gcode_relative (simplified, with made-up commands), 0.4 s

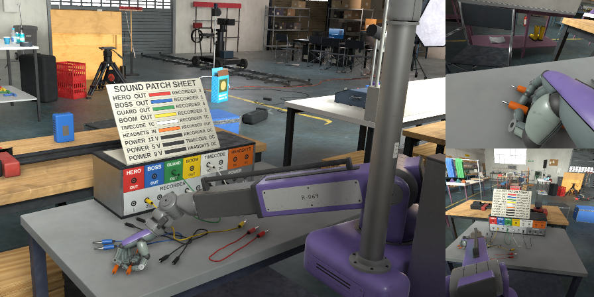R 526 506 -3, -43 27 -86, 53 84 0, 0, tips 18 36 104, 19 58 103, 7 33 80, -8 30 72, -17 31 64. Base. Camera -677 968 751, 81 -52 -28, -53 -85 4

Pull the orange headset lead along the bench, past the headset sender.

M100 (thumb) -1.3 -1.5 0.7
M100 (index) -0.7 0.8 0.9
M100 (middle) 0.1 0.1 -2.9
M100 (ring) 0.2 -0.9 -3.1
M100 (little) -1.0 -0.3 0.1
